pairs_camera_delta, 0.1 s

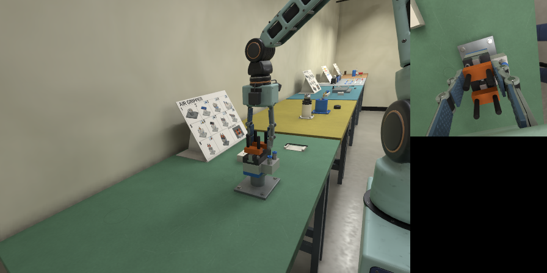R 183 14 729, 8 95 30, 79 12 -60, 51. Base. Camera 400, -8 -95 -30

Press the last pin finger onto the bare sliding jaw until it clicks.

position x=-1 y=-2 z=-2 rotation rx=-0.2 ry=+0.0 rz=+0.0 grip=-9 | base forward=+0 left=+0 turn_left=+0.0
